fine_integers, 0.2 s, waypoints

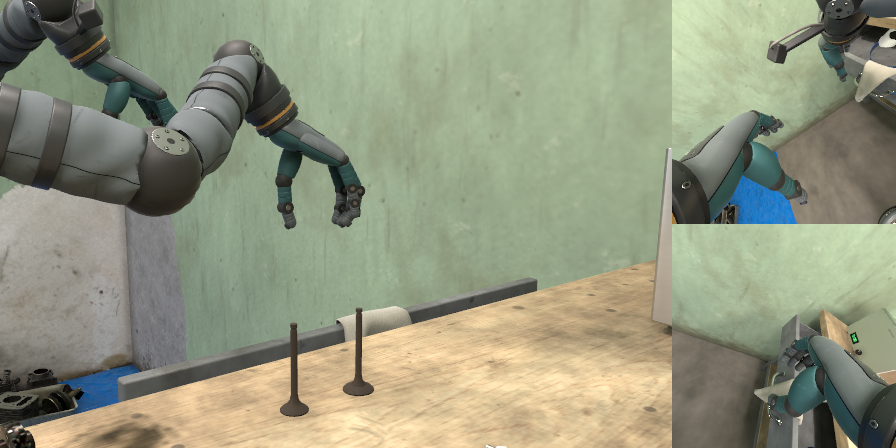R 595 -94 968, 0 0 -100, 97 -25 0, 54, tips 15 13 124, 21 81 125, 4 82 125, -13 82 122, -28 87 110. L 430 94 1052, 0 0 -100, -100 0 0, 96, tips 15 12 123, 21 -106 124, 4 -106 125, -13 -107 122, -28 -104 102. Camera 74 -825 1123, 60 78 -18, 80 -60 0
59486,-9407,96773,-24851,-19200,39,5353,1506,1285,12415,2116,8110,12522,382,8165,12507,-1257,8172,12174,-2776,8706,10953,42993,9358,105197,22194,-22201,-49,9600,1502,1196,12309,2112,-10564,12424,398,-10617,12530,-1256,-10692,12154,-2816,-10435,10223

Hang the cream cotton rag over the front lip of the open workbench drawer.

59369,-9175,98719,-24822,-19197,82,7561,1505,1,12417,2116,9399,12523,381,9396,12508,-1257,9460,12175,-2724,9341,10753,42996,9328,105209,22202,-22208,-39,9600,1501,1195,12310,2112,-10563,12425,398,-10616,12531,-1257,-10692,12153,-2816,-10435,10224
